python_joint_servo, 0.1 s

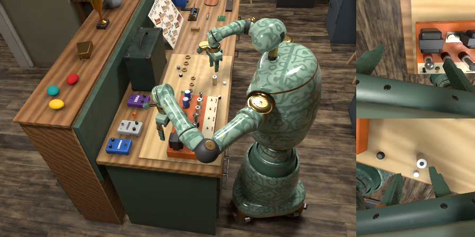R joints 92 44 -72 118 137 -130 -109, 443 -185 960, 0 0 -100, 75 -66 0, 48. L joints 113 74 -81 108 152 -138 88, 440 396 1044, 0 0 -100, 0 -100 0, 110. Torso joints 255. Base. Camera -64 1162 2079, 35 -59 -73, -90 -43 -8
right.servo_j([1.603, 0.775, -1.250, 2.065, 2.384, -2.275, -1.899])
right.gripper.move(0.048)
left.servo_j([1.964, 1.293, -1.417, 1.882, 2.645, -2.403, 1.531])
left.gripper.move(0.110)
torso.move(0.255)
base.move(0.000, 0.000, 0.000)

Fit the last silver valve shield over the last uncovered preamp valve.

right.servo_j([1.610, 0.766, -1.256, 2.064, 2.386, -2.277, -1.889])
right.gripper.move(0.049)
left.servo_j([1.958, 1.301, -1.413, 1.879, 2.639, -2.397, 1.517])
base.move(0.002, -0.015, -0.021)
